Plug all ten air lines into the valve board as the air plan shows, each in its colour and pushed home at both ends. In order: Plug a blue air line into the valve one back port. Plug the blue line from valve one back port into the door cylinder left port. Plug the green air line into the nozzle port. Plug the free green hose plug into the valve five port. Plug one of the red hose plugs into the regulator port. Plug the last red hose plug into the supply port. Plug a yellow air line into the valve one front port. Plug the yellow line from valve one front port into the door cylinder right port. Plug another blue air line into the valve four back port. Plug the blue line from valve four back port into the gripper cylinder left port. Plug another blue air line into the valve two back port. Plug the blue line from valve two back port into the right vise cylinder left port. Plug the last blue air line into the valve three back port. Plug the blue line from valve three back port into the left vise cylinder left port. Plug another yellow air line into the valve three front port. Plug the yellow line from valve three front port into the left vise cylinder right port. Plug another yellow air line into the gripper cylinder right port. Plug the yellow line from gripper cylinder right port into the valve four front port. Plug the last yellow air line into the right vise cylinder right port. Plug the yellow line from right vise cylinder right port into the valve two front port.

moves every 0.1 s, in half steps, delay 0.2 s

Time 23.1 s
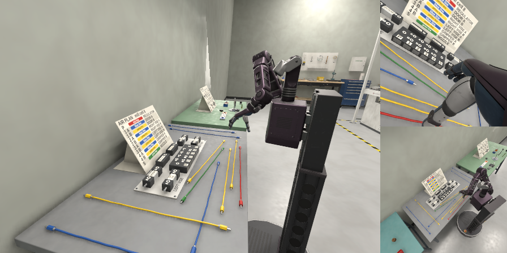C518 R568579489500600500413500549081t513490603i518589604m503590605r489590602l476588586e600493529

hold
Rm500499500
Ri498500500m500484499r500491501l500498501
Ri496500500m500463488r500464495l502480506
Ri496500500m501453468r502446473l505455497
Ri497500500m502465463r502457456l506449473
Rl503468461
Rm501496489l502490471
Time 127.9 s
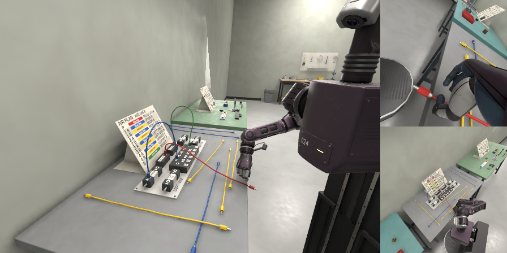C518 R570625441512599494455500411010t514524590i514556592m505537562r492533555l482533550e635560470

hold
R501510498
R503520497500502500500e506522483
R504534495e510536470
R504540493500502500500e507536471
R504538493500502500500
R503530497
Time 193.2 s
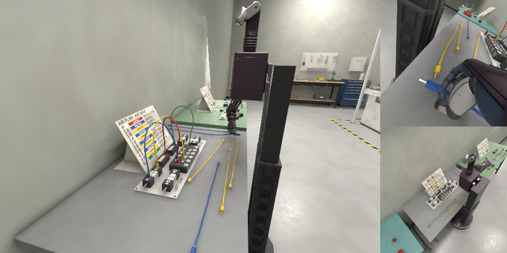C518 R588626586524596485463494407000t515530590i516545591m506537552r492536547l482535542e606525611

R434458407492520525500t503518489i504483488
R435468405495518528500t503520487i504481486
R433478404499518529500t504522485i505480484
R431490402505516531500t504523484i505479483
R430500399510514533500
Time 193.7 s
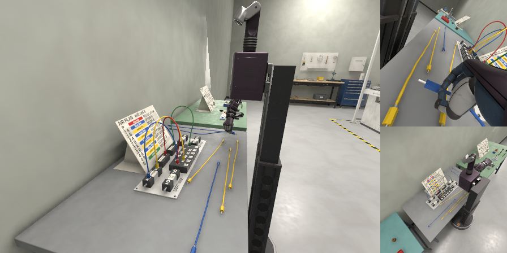C518 R572615564502597477452480415000t515531590i516545591m506537552r492536547l482535542e605519612

R429504397513514536500
R426506398515514537500
R428502398515512537500t504523483
R429496397515512539500
R434484400512512540500e508592431
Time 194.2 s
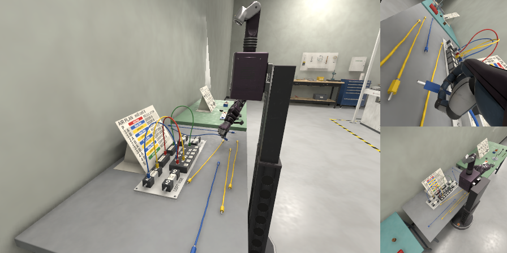C518 R555616540472595487448474419000t514531590i516545591m506537552r492536547l482535542e609534606

R438472402510512539500e512586424
R436460407508512539500e509578421
R433454417509512537500
R421454432515514532500t503520487i504481486r500500499
R408466453522518524500t502516491i503485490m500501499r500501499l500500499
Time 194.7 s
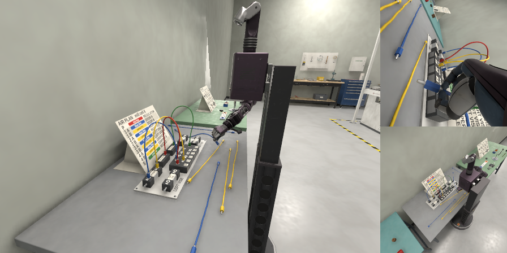C518 R538609517442582500450465421000t514531590i516545591m506537552r492536547l482535542e610556589

R396478472529520516500t501512493i502488493
R392494490533520509500t502514493i503487492
R392504502537520504500t502516490i503485489m500500501l500500501
R396514510536520499500t503519488i504483487r500499500e412538448
R400518516537520497500t503521486i504481485
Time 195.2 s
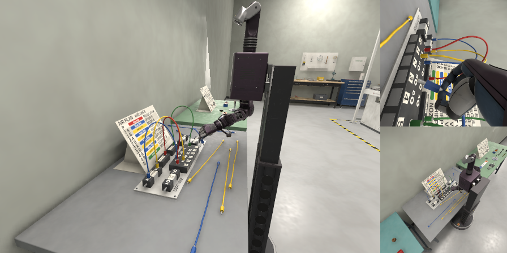C518 R514603510432568526443473422000t514530591i516545592m506538552r492537546l481535542e599572572

R403520519535520495500t504522484i505480483
R416518519531518495500t504524482i505478481
R434514514524514497500
R461508508515508499500
R482504503
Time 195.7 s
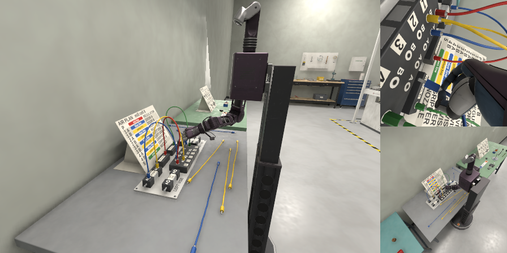C518 R492607515440558555431496428000t514531591i516545592m506538553r492536546l481535543e580579559

Rt504522484i505479483
Rt503518488i504483487m500500499r500501500
Rt502514492i503487491r499501499l500500499
Rt502512493i503488493
Rl501500500
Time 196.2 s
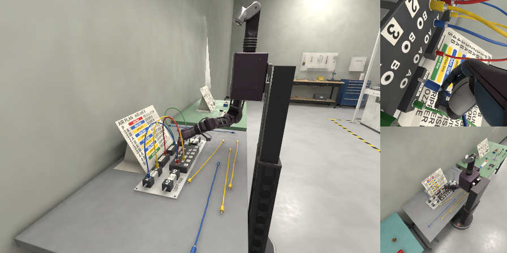C518 R489608516442556559429500430000t514531591i516545592m506538552r492536546l481535543e575580556

Rt502513493m500500501r500500501
Ri503488492
hold
hold
R498506499
R496510501
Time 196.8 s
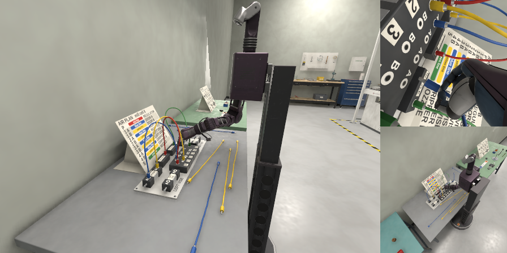C518 R489608516442556559429500430000t514530591i516545592m506538552r491537547l482535542e576580556

R494516500
R494518500
R496514499
R498510499
hold
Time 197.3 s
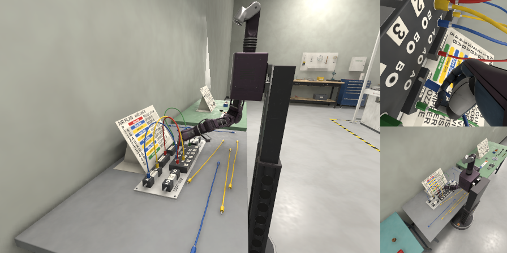C518 R488610516442556559429500430000t514530591i516545592m506538553r491537547l482535542e575580555

hold
hold
R500506500
R500512500
R501512498
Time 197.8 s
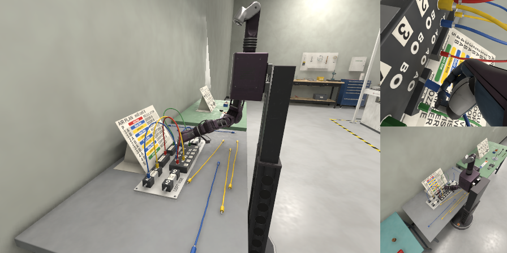C518 R488612516442556559429500430000t514530591i516545592m506538553r491537547l482535542e575580555

Rt502514492i503487491
R504508495t503517490i504485489
R506508494t503519488i504483487
R509508490t504521486i505481485
R510506489t504523484i505479483
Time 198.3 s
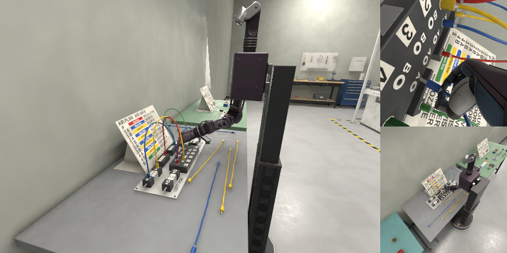C518 R488613516441556559429499430000t514530591i516545592m506538553r491537547l482535542e575580555

R510508489t505525482i506478481
R508510490
R507512492
R504514495
hold
